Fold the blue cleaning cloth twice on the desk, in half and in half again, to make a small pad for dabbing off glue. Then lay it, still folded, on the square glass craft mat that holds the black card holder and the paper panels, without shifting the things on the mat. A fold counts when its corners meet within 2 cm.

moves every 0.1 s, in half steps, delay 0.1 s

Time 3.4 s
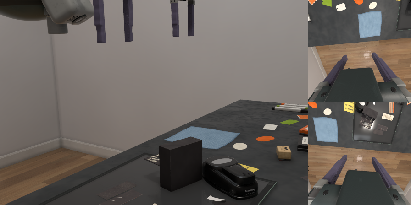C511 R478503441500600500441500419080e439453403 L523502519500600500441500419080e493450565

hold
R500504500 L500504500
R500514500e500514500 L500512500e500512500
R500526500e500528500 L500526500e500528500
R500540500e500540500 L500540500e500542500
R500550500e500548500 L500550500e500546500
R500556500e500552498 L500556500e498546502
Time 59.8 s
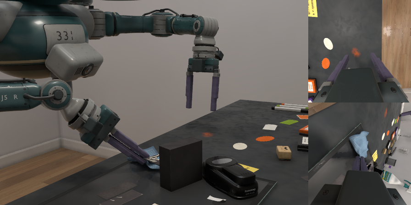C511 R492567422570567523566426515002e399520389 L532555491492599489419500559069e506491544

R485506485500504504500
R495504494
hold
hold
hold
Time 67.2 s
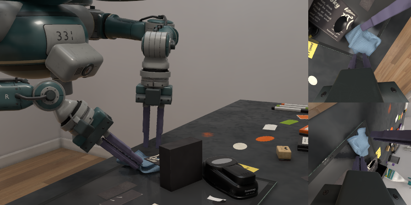C511 R489568419569569521568428513002e396518388 L496565439492600501401492507017e503499494

hold
hold
hold
L500506500501500502503
L500520500
L500530500
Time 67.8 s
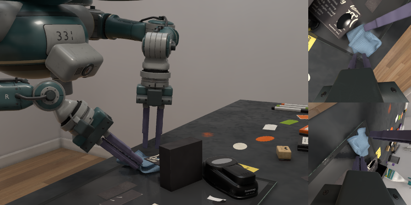C511 R489568419569569521568428513002e396518388 L495566439491600500400491498017e503500494

L500528500498500501500
L498520501
hold
L500506500
hold
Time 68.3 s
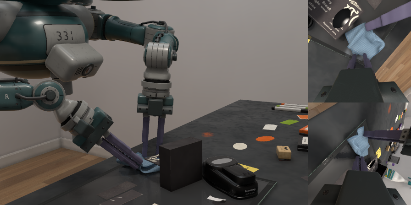C511 R489568419569569521568428513002e396518388 L495571440490599500401490498020e503503495

L500504500
hold
L500504500500500500493
L503504501
L504504500500500500490
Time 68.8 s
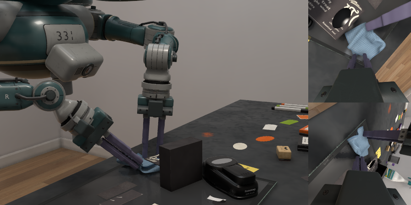C511 R489568419569569521568428513002e396518388 L495572439490599500401490498020e503503495

L507504501
L507504501500500500490
L507504501500500500494
hold
L505504502502500499504
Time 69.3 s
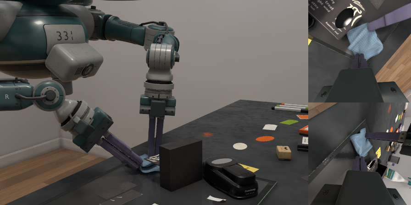C511 R489568419569569521568428513002e396518388 L497572439490599499401490498003e503503495

hold
L501502502
hold
L498502501500500500497
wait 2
L501502502500500500509
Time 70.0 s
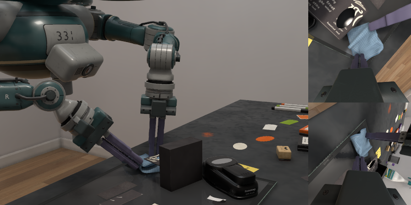C511 R489568419569569521568428513002e396518388 L497572439490599500401490498005e503503495

hold
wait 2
L498502501
hold
hold
L500492500
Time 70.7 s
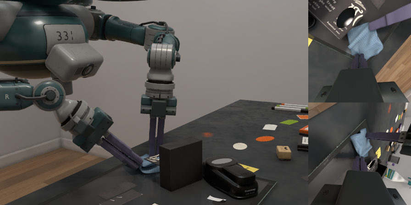C511 R489568419569569521568428513002e396518388 L497572439490599499401490498004e503503495

L500478500502500499540
L501466502501500493540
L502460504501500488540
L503460503501500487540
L503466503501500487540
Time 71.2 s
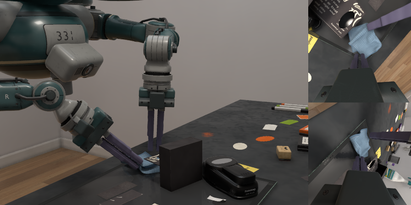C511 R489568419569569521568428513002e396518388 L497566440494600500400494498012e504500495

L501480502500500491540
L501492502501500497540
hold
hold
hold
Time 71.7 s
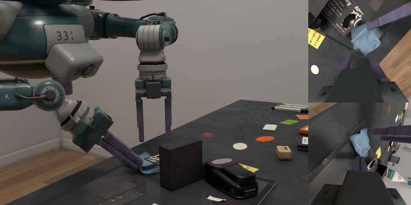C511 R489568419569569521568428513002e396518388 L498561440500600500400500498056e504497495

hold
hold
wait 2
L518494527491508500500
R499498503 L536488556481518502500
R489492514501504508500 L555482585473528503500
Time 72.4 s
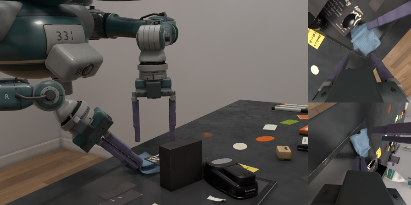C511 R489568418569569521568428514002e396518388 L498561441500600499400500500070e505497497

R478484525501508517500 L561482598467532504500
R474474529501512528500 L565486602462536508500e501494675
R480464533500516535500 L567496606461536511500
R487454534501520541500 L568504603461536515500
R493448534501522546500 L567510602460536518500
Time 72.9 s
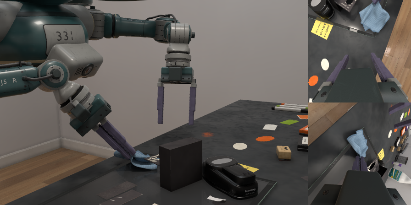C511 R485563424559579517579439507002e400517388 L513558464491595471404499527070e509497536

R499448531501524548500 L564514594462536517500
R503448531502528545500 L561514589463534514500
R510454533507536536500 L550510574468530512500
R515464533516544526500 L539508557474524510500
R521472532521550517500 L521506532484514507500
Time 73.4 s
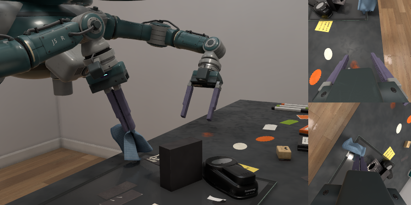C511 R485550432530595509595471485002e424509394 L529560487467579449415499553070e504501548

R525474531522552514500 L508504514
R525474532519552513500 L501500502500502500500
R525474532519552513500
R527474532519552513500
R527476532521552513500
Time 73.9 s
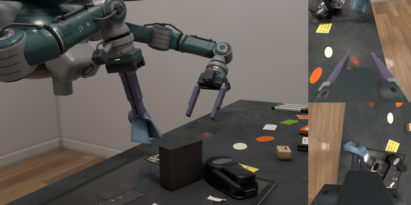C511 R490544440522596514581490443002e435506401 L531561492461574446419500558070e505503545

R531484535521552513500
R534490537523552512500
R538496540525552513500
R538498540525552511500
R538500540525552511500
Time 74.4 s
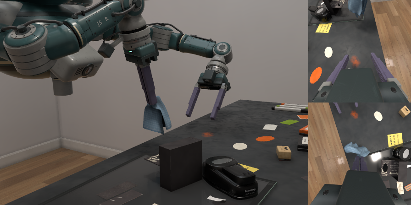C511 R497540448519596522553509415002e442504410 L531561492461575446419500558070e505503545

R540500541525552511500
R540500541525550513500
R540500541525550513500
R538500540525550511500
R538500540525550511500e511496526
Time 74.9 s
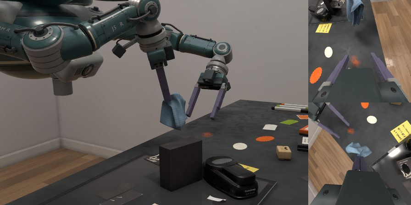C511 R507540458521592534510532406002e446504419 L531561492461575446419500558070e505503545

R537500538525550511500
R536498537522546510500
R532500532519542509500
R528500529517536510500
R521500523514528507500
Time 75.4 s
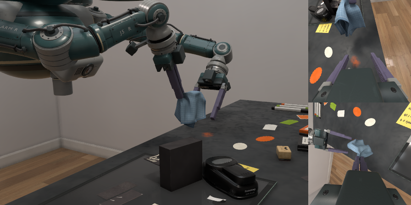C511 R516540467528587542469549419002e449504426 L531561492461575446419500558070e505503545

R516498517511522504500
R509500509505514502500
R504500505503506501500
hold
hold
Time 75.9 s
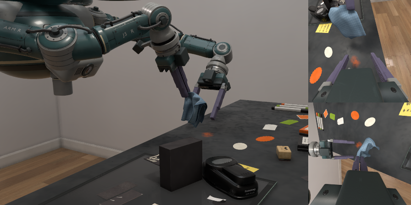C511 R520540472532584544451554432002e450504429 L531561492461575446419500558070e505503545

hold
hold
hold
hold
hold
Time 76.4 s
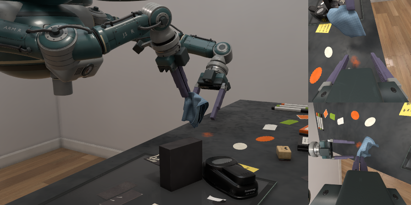C511 R520540472532584544451554432002e450504429 L531561492461575446419500558070e505503545

hold
hold
hold
hold
hold
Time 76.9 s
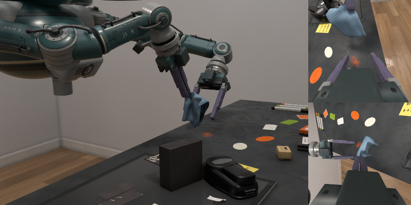C511 R520540472532584544451554432002e450504429 L531561492461575446419500558070e505503545

hold
hold
hold
hold
hold
